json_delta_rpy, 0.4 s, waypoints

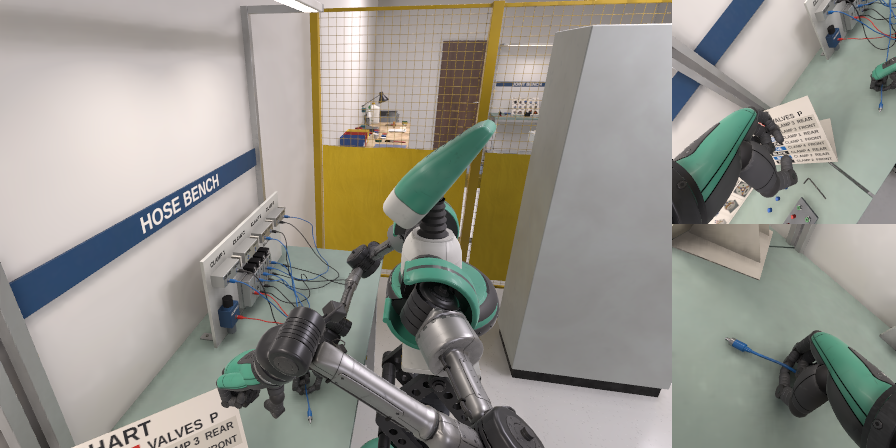R 324 110 0, -9 19 -98, 91 42 0, 0, tips 17 41 106, 20 49 107, 7 45 63, -10 42 56, -22 42 51. L 290 480 381, 0 0 -100, -90 43 0, 10, tips 18 -29 106, 18 -65 107, 6 -43 74, -10 -40 65, -21 -39 59. Base. Camera 85 887 886, 18 -90 -40, -98 -19 -1

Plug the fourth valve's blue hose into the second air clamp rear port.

{"right": {"position": {"x": -0.8, "y": -0.8, "z": -1.1}, "rotation": {"roll": 0.0, "pitch": 0.1, "yaw": 0.1}, "grip": 0.07, "thumb": {"thumb_x": 0.0, "thumb_y": -8.7, "thumb_z": 0.3}, "index": {"index_x": -2.3, "index_y": 15.2, "index_z": 0.7}, "middle": {"middle_x": -1.0, "middle_y": -1.0, "middle_z": 12.0}, "ring": {"ring_x": 0.1, "ring_y": -2.0, "ring_z": 9.0}, "little": {"little_x": 1.1, "little_y": -2.7, "little_z": 8.1}}, "left": {"position": {"x": -0.9, "y": -0.5, "z": 0.0}, "rotation": {"roll": 0.3, "pitch": -0.1, "yaw": -0.1}, "thumb": {"thumb_x": -0.4, "thumb_y": 0.7, "thumb_z": 0.4}, "index": {"index_x": -0.4, "index_y": -0.3, "index_z": -0.1}, "middle": {"middle_x": 0.2, "middle_y": -0.4, "middle_z": -0.8}, "ring": {"ring_x": -0.1, "ring_y": -0.1, "ring_z": -1.4}, "little": {"little_x": 0.3, "little_y": 0.0, "little_z": 0.0}}, "base": {"forward": -0.2, "left": -0.2, "turn_left": 0.0}}
